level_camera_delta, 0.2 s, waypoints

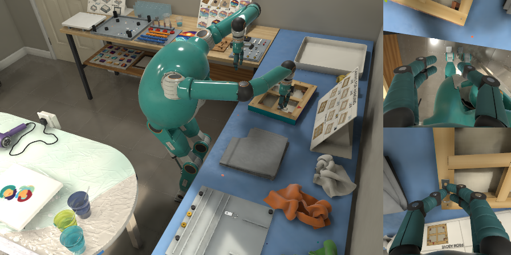R 417 1134 1405, 0 100 -1, 54 1 84, 2, tips 0 -9 146, 12 7 147, -12 12 147. L 189 975 1581, 1 100 0, -34 1 -94, 40, tips 0 29 146, 12 -28 147, -12 -28 147. Base. Camera 2027, -4 67 74, 100 7 0

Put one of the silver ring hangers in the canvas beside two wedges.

R500503500500500500498t500507497i500495498m500494498 L500500500500500500501t500500500i500500500m500500500
